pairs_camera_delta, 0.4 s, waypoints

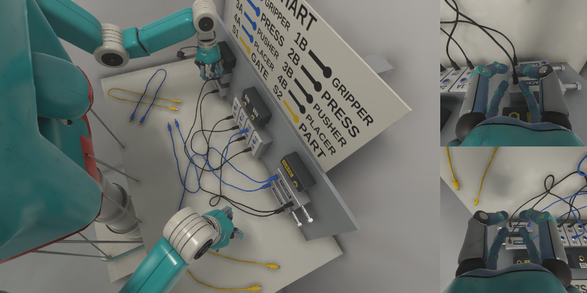R 16 209 577, 32 27 91, 31 -93 17, 30, tips 0 -22 123, 22 0 123, 0 22 123, -22 0 123. L -38 -265 808, 2 45 89, -90 -39 21, 31, tips 0 22 123, 22 0 123, 0 -22 123, -22 0 123. Base. Camera 764, 9 -47 -88

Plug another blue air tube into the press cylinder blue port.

R: position x=+0 y=+0 z=+0 grip=+1 thumb thumb_x=+0 thumb_y=+0 thumb_z=+0 index index_x=+0 index_y=+0 index_z=+0 middle middle_x=+0 middle_y=+0 middle_z=+0 ring ring_x=+0 ring_y=+0 ring_z=+0 | L: position x=-40 y=+1 z=-32 rotation rx=+2.0 ry=+16.7 rz=+21.8 grip=+1 thumb thumb_x=+0 thumb_y=+0 thumb_z=+0 index index_x=+0 index_y=+0 index_z=+0 middle middle_x=+0 middle_y=+0 middle_z=+0 ring ring_x=+0 ring_y=+0 ring_z=+0 | base forward=+0 left=+0 turn_left=+0.0
